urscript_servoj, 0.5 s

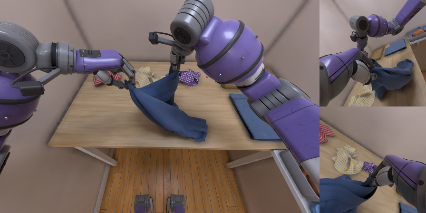R joints 87 24 -52 109 36 -108 62, 537 -58 1026, -3 1 -100, 100 -9 -3, 0, tips 12 42 125, 25 50 126, 1 52 126, -10 43 56. L joints 55 48 -13 132 85 -73 -9, 410 97 1070, 15 -33 -93, -40 84 -36, 0, tips 18 -44 122, 24 -57 125, 6 -54 124, -10 -43 56. Torso joints 440. Base. Head 0 54. Camera 156 0 1313, 58 0 -81, 0 -100 0
servoj([1.5253, 0.4126, -0.9105, 1.9033, 0.6213, -1.8776, 1.0814]) # right
rq_move(255) # right
set_thumb([0.012, 0.042, 0.125]) # right
set_index([0.025, 0.050, 0.126]) # right
set_middle([0.001, 0.052, 0.126]) # right
set_ring([-0.010, 0.043, 0.056]) # right
servoj([0.9682, 0.8291, -0.2310, 2.3079, 1.4858, -1.2763, -0.1543]) # left
rq_move(255) # left
set_thumb([0.018, -0.044, 0.122]) # left
set_index([0.024, -0.057, 0.125]) # left
set_middle([0.006, -0.054, 0.124]) # left
set_ring([-0.010, -0.043, 0.056]) # left
set_torso([0.440])
set_base([0.000, 0.000, 0.0000])
set_head([-0.0008, 0.9486])

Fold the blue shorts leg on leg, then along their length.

servoj([1.6597, 0.5997, -0.9313, 2.0945, 0.7393, -1.8465, 1.1196]) # right
set_thumb([0.018, 0.072, 0.114]) # right
set_index([0.020, 0.037, 0.121]) # right
set_middle([0.005, 0.039, 0.119]) # right
servoj([1.0580, 0.8195, -0.1960, 2.2402, 1.5409, -1.2894, -0.1520]) # left
set_thumb([0.017, -0.059, 0.115]) # left
set_index([0.022, -0.048, 0.121]) # left
set_middle([0.006, -0.047, 0.120]) # left
set_ring([-0.010, -0.042, 0.056]) # left
set_torso([0.442])
